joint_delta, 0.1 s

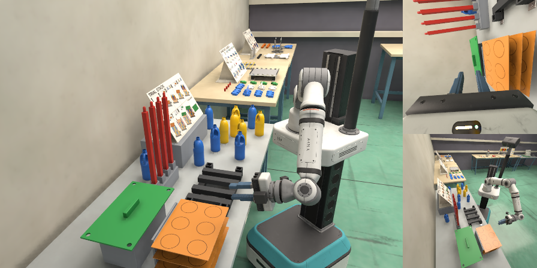R joints -42 60 76 -76 85 50, 670 254 277, 56 -79 -23, -7 23 -97, 28. Torso joints 549. Base. Camera 1151 887 868, -45 -78 -43, -85 52 -5

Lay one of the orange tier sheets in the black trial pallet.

R490575421438547474500 B500500500
